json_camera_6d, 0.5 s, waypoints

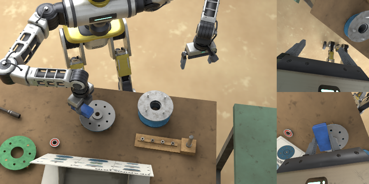R -230 63 1809, -5 53 84, 53 -70 48, 39. L 240 -120 1829, -6 53 84, -96 21 -20, 110. Base. Camera 2466, 6 -53 -84
{"right": {"position": [-0.230, 0.063, 1.809], "rotation": [-0.844, -0.476, 0.247, 0.533, -0.700, 0.475], "gripper": 0.039}, "left": {"position": [0.240, -0.120, 1.829], "rotation": [0.282, 0.820, -0.498, -0.958, 0.210, -0.196], "gripper": 0.110}, "base": [0.000, 0.000, 0.000]}

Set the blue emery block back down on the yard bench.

{"right": {"position": [-0.257, 0.046, 1.822], "rotation": [-0.993, 0.063, -0.104, -0.108, -0.848, 0.519], "gripper": 0.030}, "left": {"position": [0.240, -0.120, 1.829], "rotation": [0.281, 0.820, -0.499, -0.958, 0.210, -0.195], "gripper": 0.110}, "base": [-0.001, 0.000, 0.000]}
